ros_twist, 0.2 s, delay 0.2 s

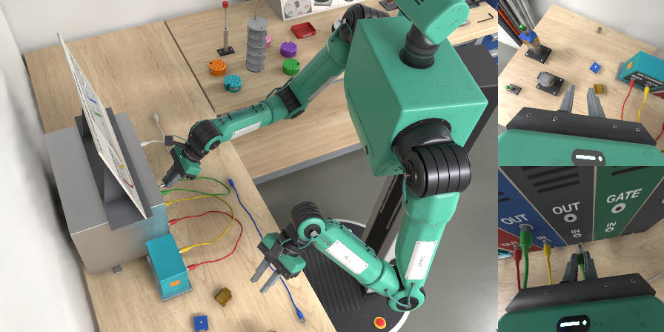R 660 -113 64, 62 17 -77, 25 -97 -1, 13. L 452 310 176, 55 31 -78, 49 -87 0, 25. Base. Camera 611 824 1327, -13 -60 -79, -99 17 4

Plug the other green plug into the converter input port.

right_twist: {linear: {x: 0.040, y: 0.018, z: -0.006}, angular: {x: 0.04, y: -0.05, z: 0.05}}
right_gripper: {position: 0.000}
left_twist: {linear: {x: 0.000, y: 0.000, z: 0.000}, angular: {x: 0.00, y: 0.00, z: 0.00}}
left_gripper: {position: 0.025}
cmd_vel: {linear: {x: 0.000, y: 0.000}, angular: {z: 0.00}}
